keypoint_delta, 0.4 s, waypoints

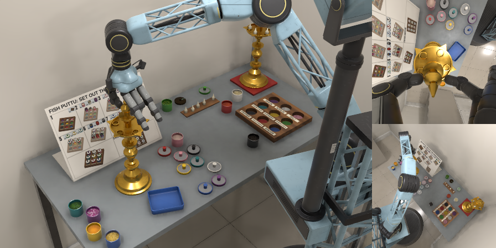R -198 937 1232, 1 100 -1, 74 -2 -67, 45, tips 0 -35 157, 30 125 157, 0 33 160, -30 124 157. Base. Camera 1284, 0 63 78, 100 0 0

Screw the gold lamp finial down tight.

R500500501496500464507500535t500506501i500499500m500495500r500500500 B500500500
